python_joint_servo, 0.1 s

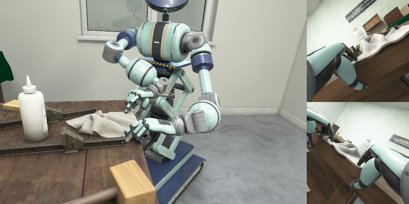R joints 83 -18 -113 83 -165 103 -63, 537 187 792, 65 -7 -76, 75 -9 65, 31, tips 15 16 125, 15 80 126, 6 44 74, -10 40 66. L joints 34 30 2 68 91 -60 -65, 687 336 785, 48 -44 -76, -57 50 -65, 49, tips 15 -4 125, 15 -93 125, 6 -43 75, -10 -40 66. Torso joints 255. Camera 1168 732 1185, -76 -53 -37, -59 81 6
right.servo_j([1.456, -0.316, -1.981, 1.448, -2.884, 1.804, -1.107])
right.gripper.move(0.031)
right.move_thumb(0.015, 0.016, 0.125)
right.move_index(0.015, 0.080, 0.126)
right.move_middle(0.006, 0.044, 0.074)
right.move_ring(-0.010, 0.040, 0.066)
left.servo_j([0.595, 0.530, 0.028, 1.183, 1.593, -1.054, -1.135])
left.gripper.move(0.049)
left.move_thumb(0.015, -0.004, 0.125)
left.move_index(0.015, -0.093, 0.125)
left.move_middle(0.006, -0.043, 0.075)
left.move_ring(-0.010, -0.040, 0.066)
torso.move(0.255)

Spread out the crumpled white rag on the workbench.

right.servo_j([1.458, -0.314, -1.980, 1.452, -2.879, 1.803, -1.108])
right.gripper.move(0.029)
right.move_thumb(0.015, 0.018, 0.125)
right.move_index(0.014, 0.080, 0.125)
right.move_middle(0.006, 0.044, 0.075)
right.move_ring(-0.010, 0.040, 0.067)
left.servo_j([0.595, 0.535, 0.029, 1.180, 1.594, -1.059, -1.134])
left.gripper.move(0.034)
left.move_thumb(0.015, -0.014, 0.124)
left.move_index(0.015, -0.080, 0.125)
left.move_ring(-0.010, -0.040, 0.067)
